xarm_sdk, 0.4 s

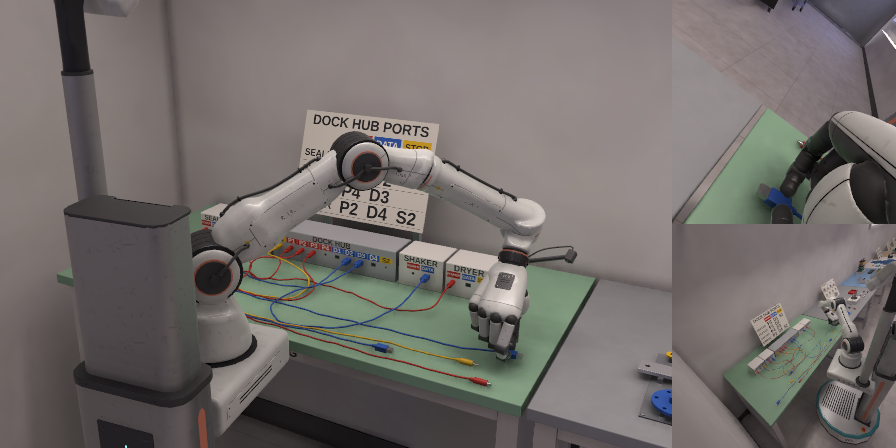R 355 -538 13, 0 -1 -100, -99 11 0, 0, tips 24 50 154, 26 82 157, 10 62 90, -14 58 81, -31 58 73. Base. Camera -1066 -736 831, 87 36 -35, 38 -92 -1
arm.set_servo_cartesian([354.5, -537.8, 13.4, -179.8, -0.3, -96.6])
arm.set_gripper_position(2)
arm.move_thumb(24.5, 50.4, 154.3)
arm.move_index(25.6, 81.8, 156.8)
arm.move_middle(9.6, 62.3, 90.4)
arm.move_ring(-13.8, 58.3, 80.9)
arm.move_little(-30.8, 58.4, 72.9)
base.move(0.0, 0.0, 0.0)

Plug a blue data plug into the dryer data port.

arm.set_servo_cartesian([365.7, -525.8, 58.2, -180.1, -2.7, -83.2])
arm.set_gripper_position(0)
arm.move_thumb(27.5, 74.1, 141.2)
arm.move_index(30.6, 58.7, 142.5)
arm.move_middle(9.6, 63.9, 89.1)
arm.move_ring(-14.5, 60.6, 79.3)
arm.move_little(-30.0, 58.1, 73.1)
